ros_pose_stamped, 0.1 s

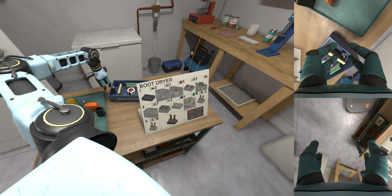R 382 -260 313, 0 0 -100, 0 100 0, 112, tips 19 -66 131, 19 66 131, -19 66 131, -19 -66 131. L 325 624 124, 8 -1 -100, 6 100 -1, 27, tips 18 22 131, 19 -22 131, -19 -22 131, -19 21 131. Base. Head 42 48. Camera 110 54 603, 50 45 -74, 67 -74 0
right_pose: {position: {x: 0.3819, y: -0.2596, z: 0.3135}, orientation: {x: -0.001, y: -1.000, z: -0.001, w: 0.000}}
right_gripper: {position: 0.1117}
right_thumb: {thumb_x: 0.0186, thumb_y: -0.0658, thumb_z: 0.1312}
right_index: {index_x: 0.0186, index_y: 0.0657, index_z: 0.1312}
right_middle: {middle_x: -0.0186, middle_y: 0.0657, middle_z: 0.1312}
right_ring: {ring_x: -0.0186, ring_y: -0.0657, ring_z: 0.1312}
left_pose: {position: {x: 0.3251, y: 0.6240, z: 0.1243}, orientation: {x: 0.031, y: 0.999, z: -0.004, w: 0.040}}
left_gripper: {position: 0.0273}
left_thumb: {thumb_x: 0.0184, thumb_y: 0.0216, thumb_z: 0.1312}
left_index: {index_x: 0.0186, index_y: -0.0219, index_z: 0.1307}
left_middle: {middle_x: -0.0186, middle_y: -0.0219, middle_z: 0.1307}
left_ring: {ring_x: -0.0186, ring_y: 0.0212, ring_z: 0.1311}
base: {forward: 0.0000, left: 0.0000, turn_left: 0.000}
head: {pan: 0.734, tilt: 0.839}

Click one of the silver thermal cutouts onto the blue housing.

right_pose: {position: {x: 0.3820, y: -0.2597, z: 0.3133}, orientation: {x: -0.001, y: -1.000, z: -0.001, w: 0.001}}
left_pose: {position: {x: 0.2804, y: 0.6625, z: 0.1162}, orientation: {x: 0.053, y: 0.998, z: -0.002, w: 0.021}}
left_gripper: {position: 0.0282}
left_thumb: {thumb_x: 0.0184, thumb_y: 0.0212, thumb_z: 0.1309}
left_index: {index_x: 0.0186, index_y: -0.0225, index_z: 0.1308}
left_middle: {middle_x: -0.0186, middle_y: -0.0225, middle_z: 0.1309}
left_ring: {ring_x: -0.0186, ring_y: 0.0218, ring_z: 0.1312}
base: {forward: -0.0001, left: 0.0000, turn_left: 0.000}
